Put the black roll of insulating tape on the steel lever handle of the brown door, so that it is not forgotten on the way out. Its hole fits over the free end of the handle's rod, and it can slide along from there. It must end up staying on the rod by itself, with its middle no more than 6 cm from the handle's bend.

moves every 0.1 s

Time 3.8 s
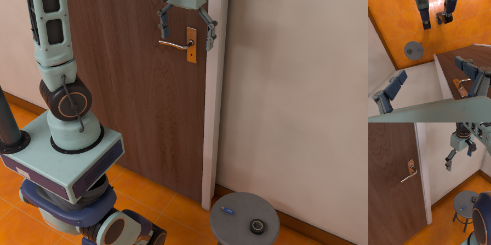C541 R498629487499600500414499551138e426545438

R500500500500500500460
R502504499500498499460
R505511496500496499460
R511522493501491497466
R517533490501487495500
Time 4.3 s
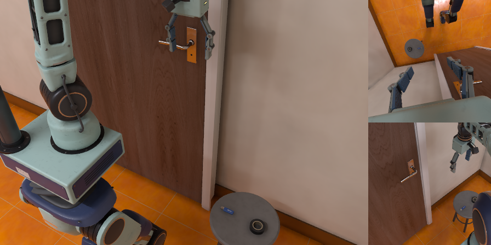C541 R501636485502600501409502542098e427545438

R519540487501484494500
R520542486500482494500
R521543486500482494500
R521543487500483493500
R521543487499483493500
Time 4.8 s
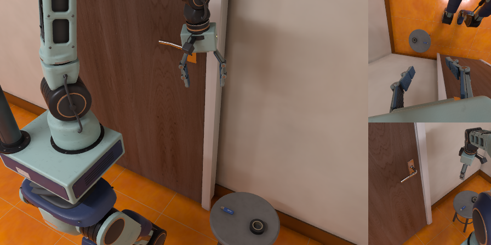C541 R512659478512599504401512511096e434545441

R520542486499482493500
R520543487499482493500
R520543487498483492500
R521544487498483492500
R520543488498483492500
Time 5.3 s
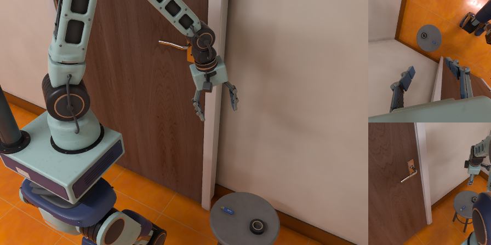C541 R523683470523597507405524478096e448549445

R520544488497483492500
R519544488496483492500
R519545488496483492500
R519544489496484492500
R519544489496484492500
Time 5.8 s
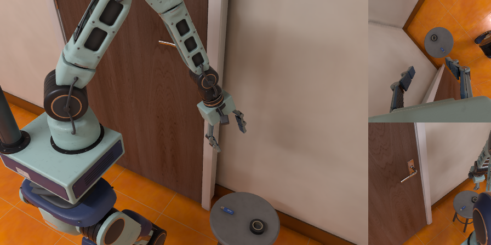C541 R533707464534594509421533448096e470560448

R519545489496483492500
R519545489495484492500
R518545490494484492500
R518545491494484492500
R518545491494484492500
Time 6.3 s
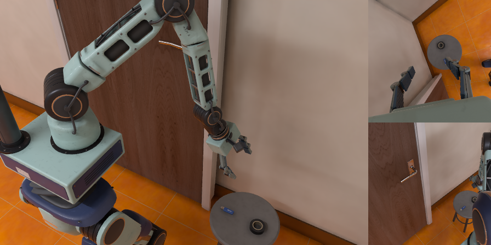C541 R543732458543589512446536424096e490581454

R518546491494485491500e527550518
R517546492493485491500e524554518
R517547492492485491500
R516546492492485491500
R516547493492485491500
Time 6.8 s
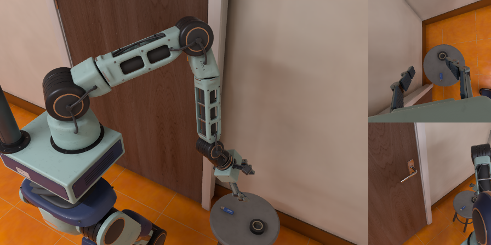C541 R552757453553584514476531408096e502610463

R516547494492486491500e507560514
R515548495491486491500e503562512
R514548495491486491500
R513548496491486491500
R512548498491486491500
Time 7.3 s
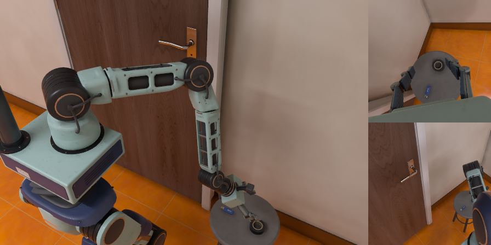C541 R559783450561577517506517402096e503643468

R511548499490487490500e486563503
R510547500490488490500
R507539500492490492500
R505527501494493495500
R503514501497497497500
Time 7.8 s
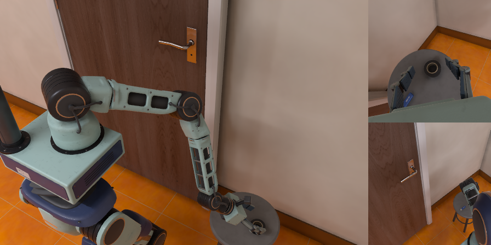C541 R563803449568571518525501403096e495672468

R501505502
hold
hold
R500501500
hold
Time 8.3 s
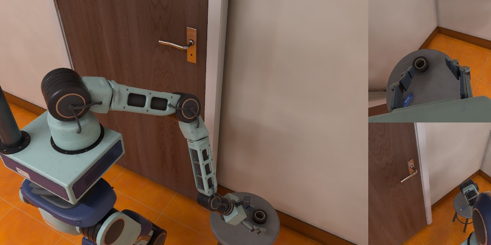C541 R563804450568571518525501403096e494674468

R502501506499500500500
R505501514
R509504521
R511508524500500500488
R510513520
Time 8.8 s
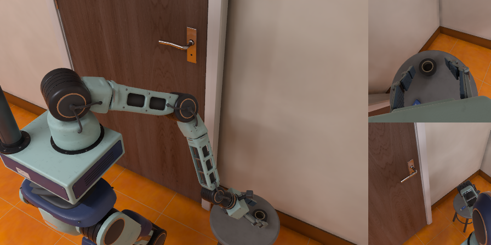C541 R567806459568571518525500403090e492675470

R507517510e494517490
R504516502e496516487
R503511501
R502506500
hold
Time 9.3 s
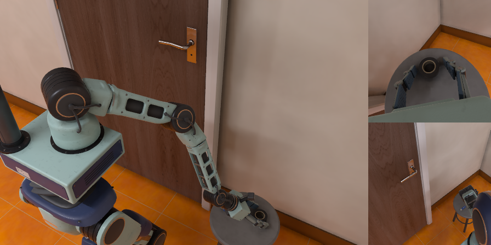C541 R569813460568571518525500403084e490682466

hold
R500500500500499500460
hold
R500500500
hold
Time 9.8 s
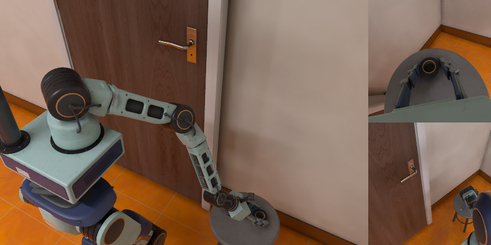C541 R569812460568571518526500403059e490682465

hold
hold
hold
R500495500
R500488500
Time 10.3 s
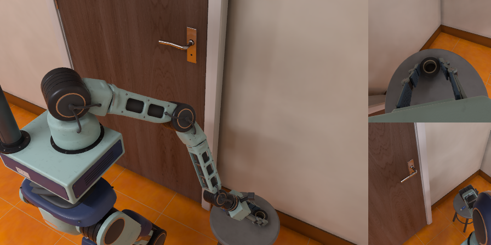C541 R569811460568571518526500403059e490682466

R500477501
R500469500
R501470500
R500479500e507479508
R500489500e504488503
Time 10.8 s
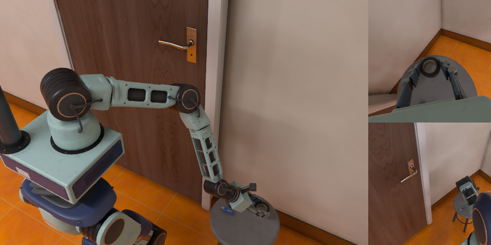C541 R569798460568571518526500403059e494669473

Re501496501
hold
hold
R498493499501500501500
R495484498502500503500
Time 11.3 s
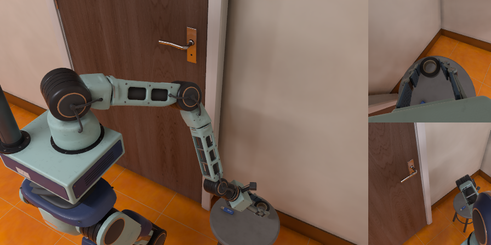C541 R569796460567571519526501403059e495667473

R489471498505499505500
R482462499507498507500e518452493
R476458502508497509500e517446491
R472457506509496510500
R468458510509496510500
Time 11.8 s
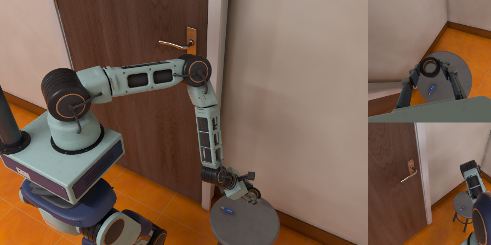C541 R557774462556577531529517406059e502642472

R466460514509497510500
R465462517509497510500
R465463518509497511500
R464464520509496511500e498458489
R463465522509496510500
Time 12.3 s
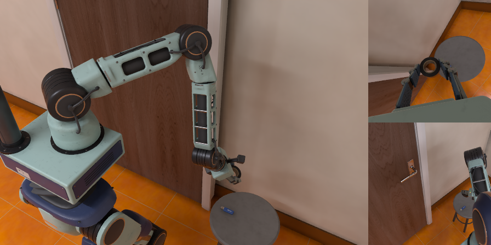C541 R538754472540579546528537412059e501617469

R463466523510497510500
R463467524510497510500
R463468525509496510500
R464468526509496510500
R464468527509496510500
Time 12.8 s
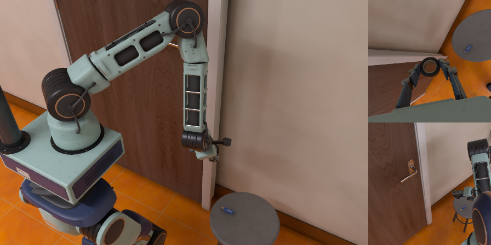C541 R518736485523576561525556421059e496599467

R464469528509497510500
R464470529509497510500
R464470529509496510500
R464469530510496510500
R465469530510497510500
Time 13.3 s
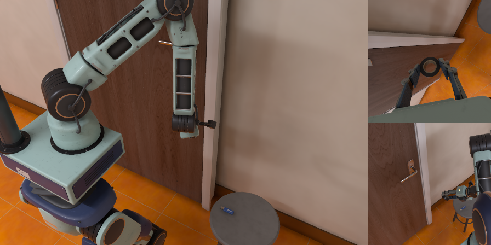C541 R499719501507567574517572433059e489586466

R466470531509497510500
R467470533509496510500
R468471533509496510500
R468471533509497510500
R470470534509497510500
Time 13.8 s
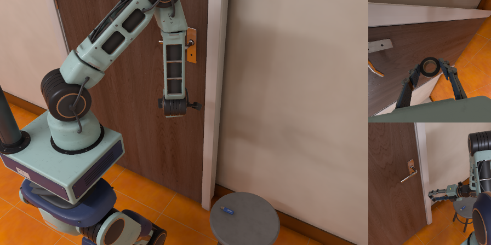C541 R481703519491554583506584446059e482577466

R471470536509497510500
R472470537509497509500
R474470538510497509500
R477470539509497510500
R481470540509497509500
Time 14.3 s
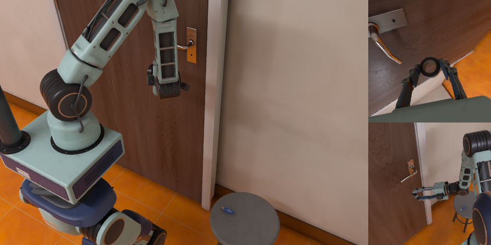C541 R468686540478537590493591460059e476573469

R485469542509498508500
R489470543507498508500
R496472542505498505500
R502475539503499503500
R505481529
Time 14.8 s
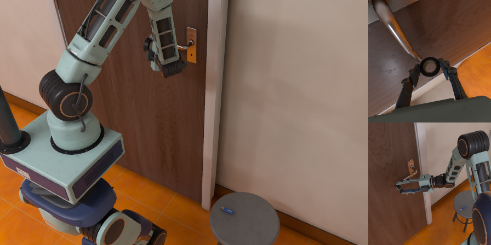C541 R465671562472526592484594469059e470570472

R505488518
R504494508
hold
hold
hold
hold
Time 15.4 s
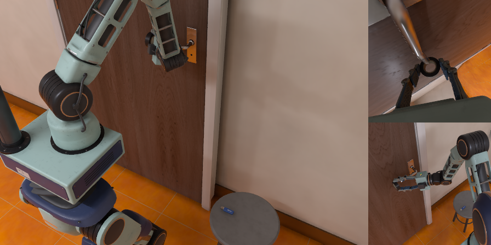C541 R466669565472526593484594469059e468569472

R505502499
R510503497
R515502495
R518500492
R519498490
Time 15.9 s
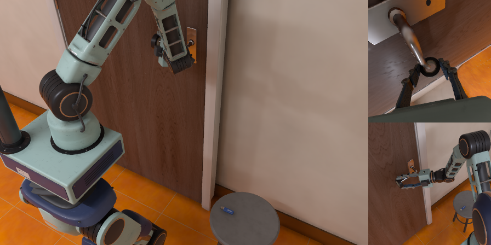C541 R473670562472526592484594469059e471570471

R518497488
R520497486
R523496484
R524497484
R522499484
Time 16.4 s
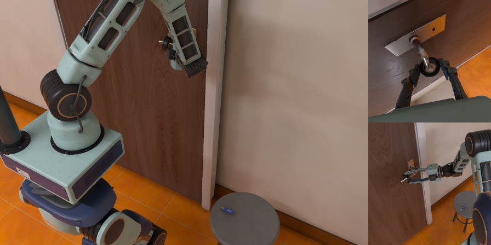C541 R484668554472526593484594469059e474570466

R520502487
R518505489
R514506492
R509504494
R505503497
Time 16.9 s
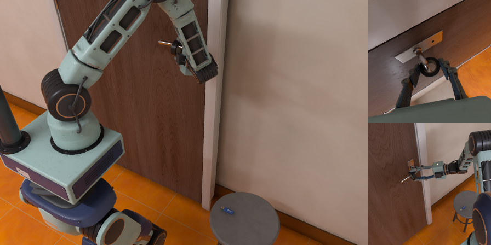C541 R492670550472525593484594470059e478573464

hold
hold
R501501500499501499529
hold
hold
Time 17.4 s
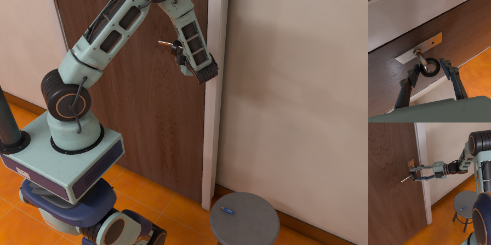C541 R492670549473526593484594469071e478573464

R499500500500500500500
R499500500
R500500500
R500500499500500500540
R498498493500500500540
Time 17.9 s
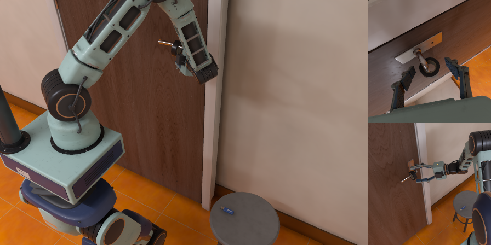C541 R492670549473526593484594469099e478573464

R495496485500500500540
R490492472500500500533
R486490462
R485488456
R485489458
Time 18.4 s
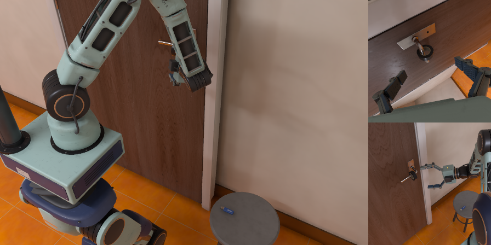C541 R486665531474526593485594469138e474566456

R488492468
R492495480
R496498490
R499499497
hold
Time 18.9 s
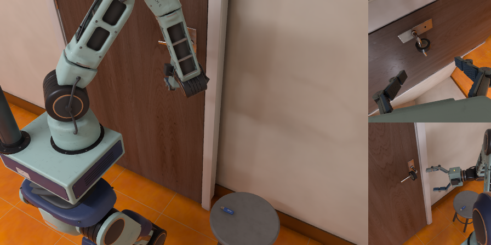C541 R483663523473526593485594469138e471562452

hold
R500500500
hold
hold
hold
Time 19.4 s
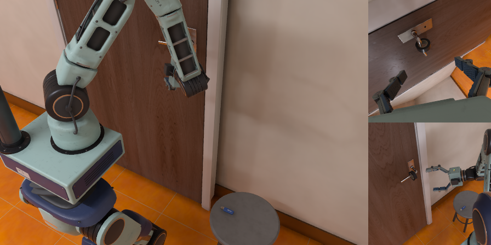C541 R483663523473526593485594469138e471562452

hold
hold
hold
hold
hold
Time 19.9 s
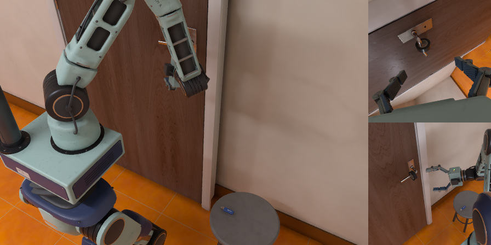C541 R483663523473526593485594469138e471562452

done
